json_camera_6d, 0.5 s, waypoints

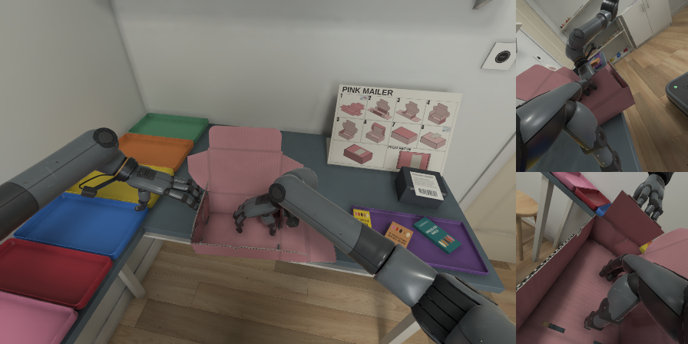R -6 169 727, -1 75 67, -98 -13 14, 80, tips 17 -2 124, 28 93 125, 6 95 124, -17 95 121. L -244 100 671, 14 74 65, -99 10 11, 96, tips 17 37 106, 32 -130 106, 6 -131 107, -20 -130 104. Base. Head 9 41. Camera 1403, 0 -75 -66
{"right": {"position": [-0.006, 0.169, 0.727], "rotation": [-0.195, 0.653, -0.732, -0.981, -0.134, 0.141], "gripper": 0.080, "thumb": [0.017, -0.002, 0.124], "index": [0.028, 0.093, 0.125], "middle": [0.006, 0.095, 0.124], "ring": [-0.017, 0.095, 0.121]}, "left": {"position": [-0.244, 0.100, 0.671], "rotation": [-0.015, 0.661, -0.751, -0.990, 0.097, 0.105], "gripper": 0.096, "thumb": [0.017, 0.037, 0.106], "index": [0.032, -0.130, 0.106], "middle": [0.006, -0.131, 0.107], "ring": [-0.020, -0.130, 0.104]}, "base": [0.000, 0.000, 0.000], "head": [0.150, 0.720]}

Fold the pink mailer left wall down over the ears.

{"right": {"position": [-0.003, 0.180, 0.735], "rotation": [-0.192, 0.644, -0.741, -0.981, -0.123, 0.148], "gripper": 0.065, "thumb": [0.017, 0.001, 0.124], "index": [0.028, 0.093, 0.126], "middle": [0.006, 0.094, 0.125], "ring": [-0.017, 0.095, 0.121]}, "left": {"position": [-0.240, 0.095, 0.670], "rotation": [-0.023, 0.660, -0.751, -0.984, 0.119, 0.135], "gripper": 0.096, "thumb": [0.017, 0.026, 0.116], "index": [0.030, -0.117, 0.116], "middle": [0.006, -0.119, 0.118], "ring": [-0.019, -0.119, 0.115]}, "base": [0.000, 0.000, 0.000], "head": [0.151, 0.720]}
